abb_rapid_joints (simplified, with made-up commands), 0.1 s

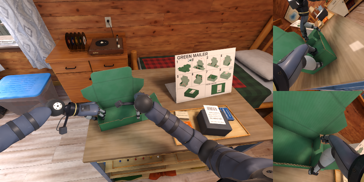R joints 25 19 -41 110 -2 -90 53, 534 -115 69, 10 -1 -100, 98 -18 10, 96, tips 16 -19 119, 22 114 120, 4 113 122, -12 114 118, -29 111 98. L joints 55 45 -76 89 108 -42 -69, 522 103 47, 16 -23 -96, -4 97 -24, 11, tips 15 -35 126, 24 -61 125, 6 -61 125, -10 -42 56, -22 -42 51. Torso joints 760. Base. Head -12 46. Camera 124 -16 633, 68 -15 -72, -22 -98 0
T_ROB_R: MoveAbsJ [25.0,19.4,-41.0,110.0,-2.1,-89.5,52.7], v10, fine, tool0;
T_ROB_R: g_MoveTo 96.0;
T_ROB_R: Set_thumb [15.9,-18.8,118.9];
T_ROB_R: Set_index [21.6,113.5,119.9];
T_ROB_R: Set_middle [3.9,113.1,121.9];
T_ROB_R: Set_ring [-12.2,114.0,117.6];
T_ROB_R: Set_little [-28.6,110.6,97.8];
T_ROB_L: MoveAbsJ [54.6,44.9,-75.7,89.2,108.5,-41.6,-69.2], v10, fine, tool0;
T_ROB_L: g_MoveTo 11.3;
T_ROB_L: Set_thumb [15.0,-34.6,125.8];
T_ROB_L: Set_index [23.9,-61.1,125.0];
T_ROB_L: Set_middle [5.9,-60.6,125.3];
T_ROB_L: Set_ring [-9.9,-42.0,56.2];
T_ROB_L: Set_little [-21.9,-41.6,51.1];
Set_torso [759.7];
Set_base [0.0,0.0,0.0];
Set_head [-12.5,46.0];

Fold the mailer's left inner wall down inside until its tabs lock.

T_ROB_R: MoveAbsJ [25.5,18.9,-40.7,108.0,-0.1,-90.0,51.8], v80, fine, tool0;
T_ROB_R: Set_thumb [15.5,-19.3,119.1];
T_ROB_R: Set_index [21.0,96.9,125.3];
T_ROB_R: Set_middle [3.9,113.3,121.9];
T_ROB_R: Set_ring [-12.1,114.4,117.9];
T_ROB_R: Set_little [-28.5,110.7,97.8];
T_ROB_L: MoveAbsJ [54.1,43.4,-76.6,87.4,107.4,-41.2,-69.3], v80, fine, tool0;
T_ROB_L: g_MoveTo 0.0;
T_ROB_L: Set_thumb [17.0,-59.6,117.8];
T_ROB_L: Set_index [22.9,-54.1,123.0];
T_ROB_L: Set_middle [5.9,-52.6,122.3];
T_ROB_L: Set_ring [-9.9,-42.4,55.8];
T_ROB_L: Set_little [-21.6,-41.7,51.0];
Set_torso [758.5];
